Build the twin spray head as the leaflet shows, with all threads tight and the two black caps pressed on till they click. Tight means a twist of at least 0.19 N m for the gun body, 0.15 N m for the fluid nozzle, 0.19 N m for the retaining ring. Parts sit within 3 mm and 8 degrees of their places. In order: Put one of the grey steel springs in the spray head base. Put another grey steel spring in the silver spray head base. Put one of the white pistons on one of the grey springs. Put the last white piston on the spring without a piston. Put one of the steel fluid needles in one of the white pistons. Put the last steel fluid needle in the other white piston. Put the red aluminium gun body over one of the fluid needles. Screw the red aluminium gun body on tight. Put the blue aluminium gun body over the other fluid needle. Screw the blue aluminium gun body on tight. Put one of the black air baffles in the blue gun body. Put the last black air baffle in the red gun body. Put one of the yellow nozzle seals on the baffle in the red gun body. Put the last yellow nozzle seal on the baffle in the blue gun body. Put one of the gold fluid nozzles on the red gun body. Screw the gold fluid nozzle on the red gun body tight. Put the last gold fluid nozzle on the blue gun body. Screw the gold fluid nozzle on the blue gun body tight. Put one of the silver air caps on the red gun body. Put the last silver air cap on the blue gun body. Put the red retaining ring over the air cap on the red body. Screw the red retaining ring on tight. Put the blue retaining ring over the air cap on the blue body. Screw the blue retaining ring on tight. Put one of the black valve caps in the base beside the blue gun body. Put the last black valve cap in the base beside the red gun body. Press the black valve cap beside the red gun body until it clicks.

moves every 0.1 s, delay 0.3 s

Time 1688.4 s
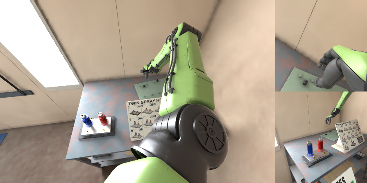C550 R518650417493599511485488598031t515523624i523570625m506570626r490540566e544548349 E448550

R500523501e501523500
R500525500e499523500
R500524499e499523500
R500524500e499523500
R500524501e500523500
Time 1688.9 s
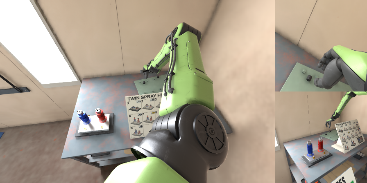C550 R517650418493599511485488598031t515523624i523570625m506570626r490540566e544547349 E448550

R500525500e499524500
R500525500e499523500
R500525500e499523500
R500522500e502523499
R500517500e508521498
